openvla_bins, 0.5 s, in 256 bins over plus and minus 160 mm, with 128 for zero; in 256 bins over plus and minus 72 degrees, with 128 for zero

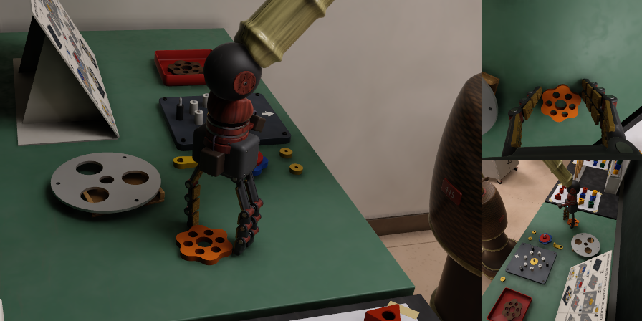R -36 111 1134, -9 85 51, 85 33 -41, 86. Camera 693, 9 -86 -51

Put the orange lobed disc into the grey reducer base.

128 126 127 128 128 128 150
